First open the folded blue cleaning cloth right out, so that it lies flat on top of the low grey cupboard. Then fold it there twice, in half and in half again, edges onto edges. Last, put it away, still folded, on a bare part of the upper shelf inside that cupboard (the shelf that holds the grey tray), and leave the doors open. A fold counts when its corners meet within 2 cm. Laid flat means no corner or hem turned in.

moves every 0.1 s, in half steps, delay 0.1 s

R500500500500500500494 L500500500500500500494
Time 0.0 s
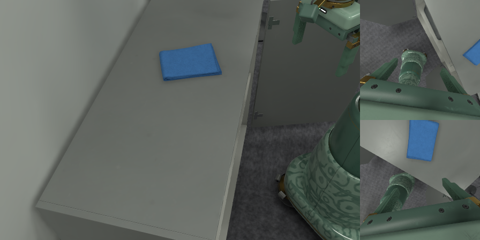C550 R532630478501600500450500587110e571555535 L565621388500600499450501586110e633584375

R499498496500498500500 L498500494501506502500
R495498491499494502491 L494500487502518506487
R492498488497492503500 L490502480500526508500
R491498484497490503491 L486504475501532510491
R489498483497490505500 L484502474502536512500
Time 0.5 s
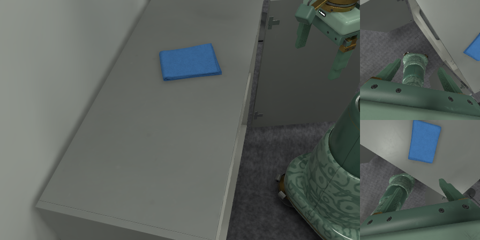C550 R530629476499600499446501584086e571556534 L563622385496600500463499593086e634584371

R489498483497490505491 L486502473502536512491
R489498483497490503500 L486502473502536512500
R489498483497488503491 L484502474502536512492
R489498483495488506500 L484502474502536512500
R489498483495490506491 L486504473503536512491
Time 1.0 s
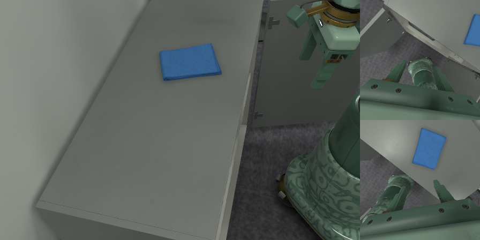C550 R527629472496600496437501578068e570558532 L559622378486599505497495600069e635583361

R489498483497490503500 L486504473503536512500
R489498483497490503491 L486502473502536514491
R489498483497488505500 L486502473502536514500
R489498483497488505491 L486502473502536512491
R489498483497490503500 L486502473502536512500
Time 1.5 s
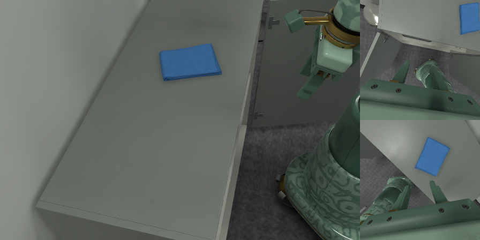C550 R523629467493599492429501571041e569560529 L554624370478597513532494595042e637582354

R489498483497490503491 L484502474502536512492
R489498483495490506500 L484502474502536512500
R489498483495490506494 L486504475502536512494
R489498484497490503500 L487502477502532512500
R490498486497490503500 L489502478501528510500
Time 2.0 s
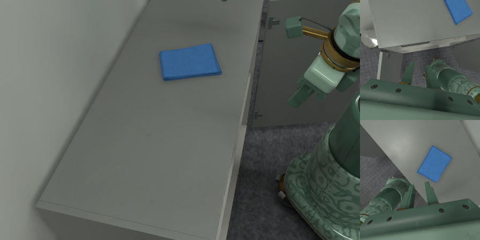C550 R520629462490599488423500564026e568562526 L550625363474594523562498578028e636579349

R495498491499494502500 L494502485500520506500
R499498496
L500498500
hold
hold
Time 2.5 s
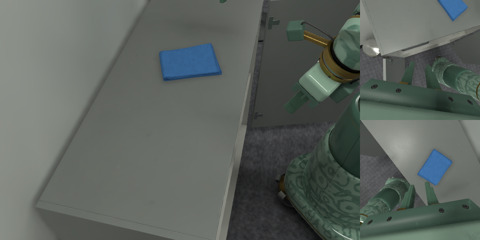C550 R519629460489599486421500561026e567563525 L549625361474593527571500570028e635577347

R500502500 L500502500
R500512500e500510500 L500512500e501512498
R500524500e498522501 L502524499e501526496
R501536502e497532503 L502536499e500536494
R500544500e496538501 L500544500e501540496
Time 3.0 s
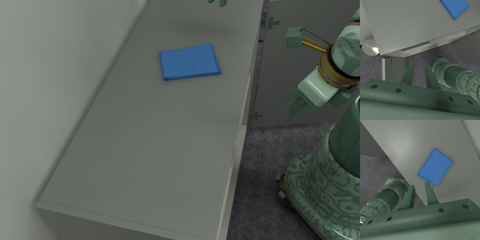C550 R519633460489598486421500561026e567566525 L549629361474593526571500570028e635580347

R502552499e498542499 L500554500e499544498
R502548499e498542501 L501550502e501544498
R501544502e498540501 L501544502e501544498
R501542502e498538501 L502540499e501542496
R502538499e498538501 L502538499e501540496
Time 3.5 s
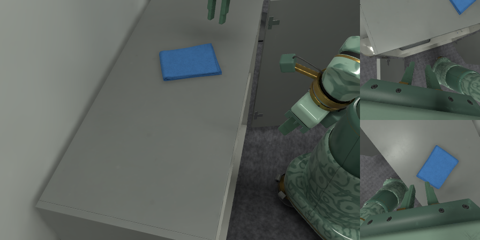C550 R519646461489599487421500561026e566577525 L549642361474593526571500570028e635591346

R502538499e498536501 L500538500e499540496
R500540500e496536501 L500540500e499540496
R500540500e496538501 L502540499e501542496
R502540499e498538501 L502540499e501542496
R502538499e496538501 L500538500e500540494
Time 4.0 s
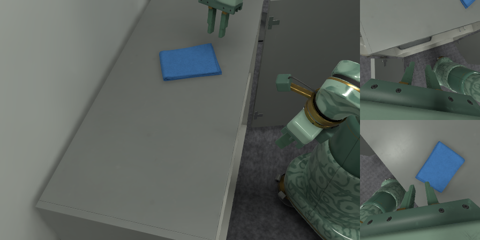C550 R519657461489599486421500561026e566587525 L549653361474593526571500570028e635602345

R500538500e496538501 L500538500e498542494
R500540500e496538501 L500540500e500542494
R500538500e496536501 L500538500e500540492
R500534500e495534504 L500534500e500540492
R502528499e495532506 L502528499e499540490
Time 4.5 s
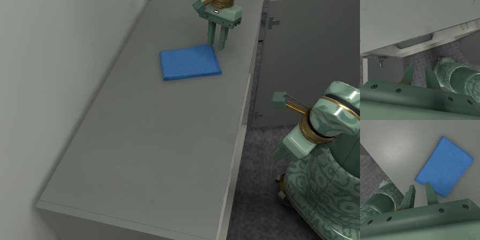C550 R519668460489599486421500561026e565597525 L548664361474593526571500570028e635614343

R502518499e495522506 L502516499e501528489
Le500510492
L501500502
hold
hold
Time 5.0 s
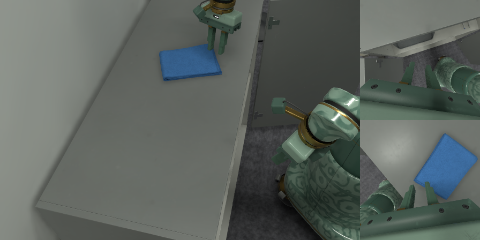C550 R519671460489599486421500561026e564602526 L549667361474593526571500570028e635620341

hold
hold
R501498502
L500498500
R500498500e497504503 Le500510494
Re495510506 Le500516492
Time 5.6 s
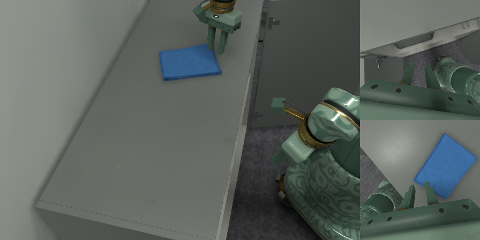C550 R519671461489599486421500561026e564602526 L548667361474593526571500570028e635619341

Re495512506 Le499518490
Re495510506 Le497518490
Re496512507 L502498499e497522490
Re496516507 Le497524488
R500498500e494516508 Le496526487
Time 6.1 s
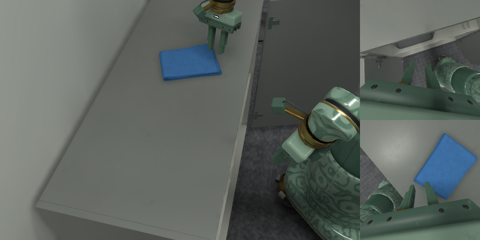C550 R519671460489598486421500561026e563605528 L549667361474593526571500571028e634625339

Re492518509 Le494528485
Re492520509 Le491530484
Re492520509 L502498501e491530484
R500498500e492520507 Le490528482
Re492520507 Le489528483
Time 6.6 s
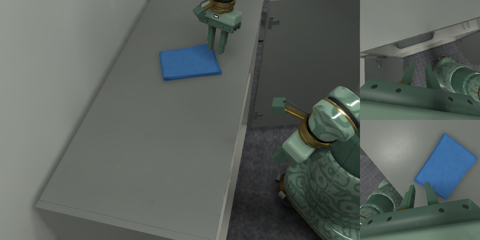C550 R519671460489598486421500561026e561610530 L549667361473593526571500571028e633632335

R501500502500498500500e493520506 Le487528483
Re493520506 Le487526483
R502498499500500500500e493522504 Le486524481
R500498500e493520504 Le486524481
Re493520504 Le484524482
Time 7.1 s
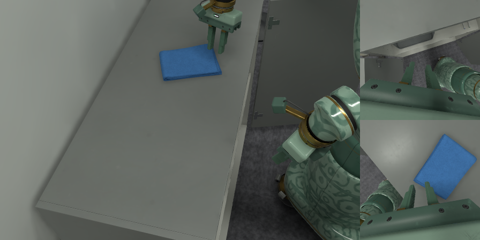C550 R519671460489598486421500561026e559615532 L549667361473593526571500571028e629640330

Re492522502 Le484524482
Re492522502 Le484522482
Re492522502 Le484520480
Re492524502 L502500499e484520480
R500502500e492522500 Le484518482
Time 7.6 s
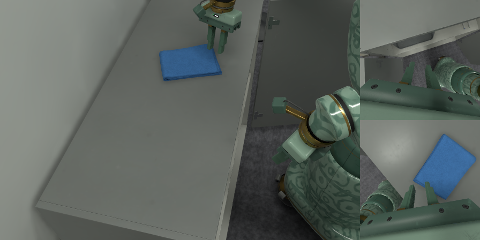C550 R519671460489598486421500561026e556621533 L549667361473593526571501571028e625646325

Re494518500 L501500502e487514485
Re494516500 Le488510487
R502500501e496514499 Le491508490
Re496510501 L500502500e493508492
Le496506495
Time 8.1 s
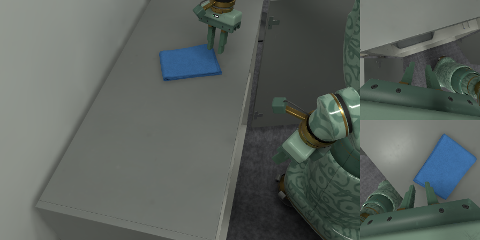C550 R519671460489598486421500561026e555626533 L548667361473593526571501571028e622650320

R500502500
hold
hold
hold
R494534495
R489566493 L502500499
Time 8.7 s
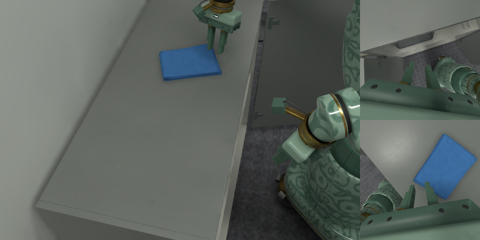C550 R519671460490598486421500561026e554627533 L548667361473593526571500571028e621650320

R489574493
R492560494
R497534497
hold
hold
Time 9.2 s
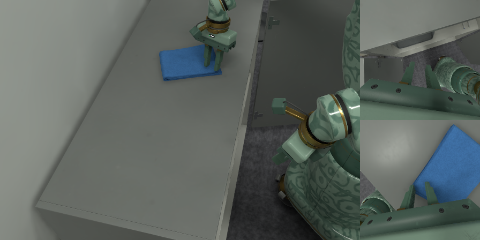C550 R516686459490599486421500561026e554633531 L549667361473593526571500571028e621650320

R500500500
hold
hold
R502502499
hold
R500502500
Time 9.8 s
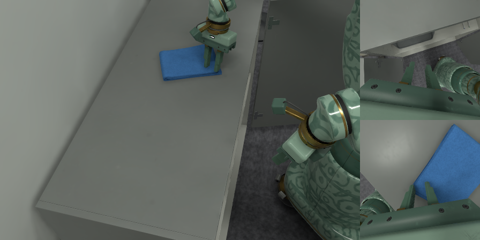C550 R516687459489598486421500561026e554633531 L549667361473593526571500571028e621650320

R501502502
hold
hold
R500500500
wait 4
R502502499
hold
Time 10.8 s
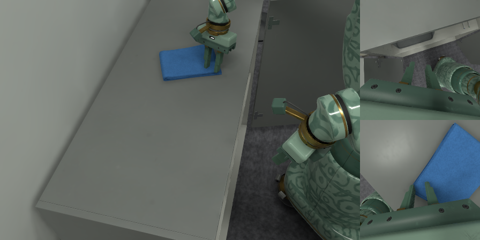C550 R516687459489598486421500561026e554633531 L549667361473593526571500571028e621650320

R500502500
R500502500
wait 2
R501502502500500500493
hold
R502500499500500500493
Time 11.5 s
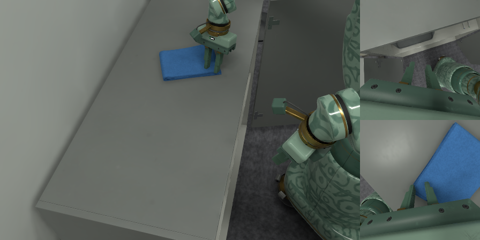C550 R516688459489598486421500561019e554634531 L549667361473593526571500571028e621650320

hold
R502502499500500500496
hold
R500500500500500500497
hold
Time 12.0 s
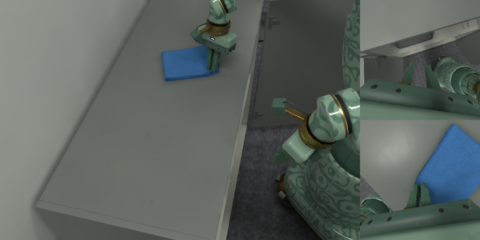C550 R516688459489598486421500561006e554634531 L549667361473593526571500571028e621650320

hold
hold
R500502494500506500497
R501502481498516499500
R499500469497524497500
R499502461497530497504
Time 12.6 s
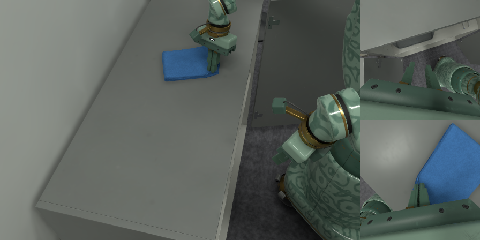C550 R516688457489598487424500565002e553635529 L549667361473593526571500571028e621650320

R499502454497534497500
R499500454495536497500
R499502454496536499500
R499502454496536499500
R498502451497536497500
